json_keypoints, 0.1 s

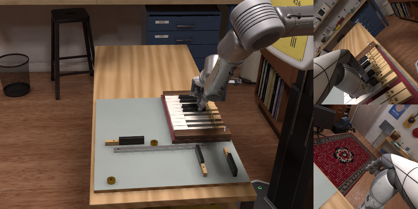R 595 -318 502, 0 0 -100, 100 0 0, 104, tips 9 -10 133, 25 112 135, 7 113 135, -11 113 131. L 404 -50 64, 12 -6 -99, 25 97 -2, 2, tips 16 -37 135, 17 -63 136, 7 -49 67, -11 -47 60. Camera 1038 1061 810, -33 -79 -51, -93 37 3
{"right": {"points": [595.4, -318.3, 622.4, 533.2, -318.2, 502.6, 656.9, -318.1, 502.2], "thumb": [8.8, -9.9, 133.1], "index": [24.9, 112.2, 134.9], "middle": [6.5, 112.7, 135.3], "ring": [-11.4, 113.1, 131.3]}, "left": {"points": [388.8, -43.5, 182.4, 406.5, -39.3, 63.3, 401.0, -60.9, 63.8], "thumb": [16.2, -37.1, 135.2], "index": [17.2, -62.6, 136.0], "middle": [7.1, -48.8, 67.5], "ring": [-10.8, -47.1, 59.9]}}

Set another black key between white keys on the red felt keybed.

{"right": {"points": [595.1, -318.2, 622.5, 533.1, -318.2, 502.6, 656.8, -318.1, 502.4]}, "left": {"points": [388.7, -43.7, 182.5, 406.8, -39.1, 63.4, 401.0, -61.5, 63.9], "thumb": [16.4, -36.8, 134.5], "index": [17.2, -62.9, 135.9], "middle": [7.1, -48.2, 68.2], "ring": [-10.8, -46.5, 60.2]}}
